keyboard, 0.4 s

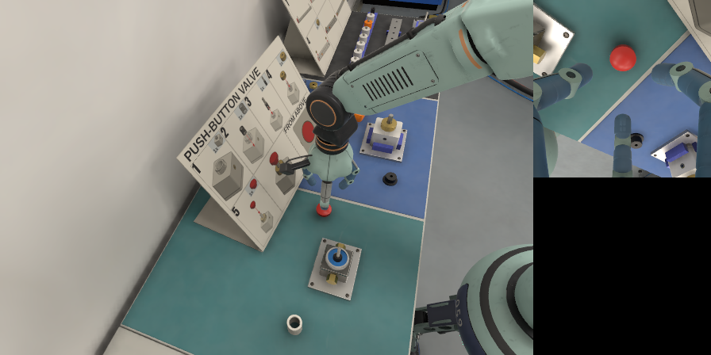R 84 624 427, 0 100 0, 21 0 98, 60, tips 0 -38 147, 33 19 147, -32 20 147. Base. Camera 723, -6 80 60, 100 8 0

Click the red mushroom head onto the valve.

> a2 f21
